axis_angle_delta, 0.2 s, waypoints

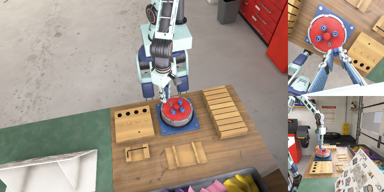R 443 -58 158, 1 -1 -100, 71 -70 1, 18. Base. Camera 1024 -135 903, -63 -2 -77, 13 98 -13

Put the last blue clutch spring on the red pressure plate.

position: -0.4 2.4 -0.7; rotation: 0.93 0.36 0.04 0.5; gripper: 0.8
base: 0.0 0.0 0.0
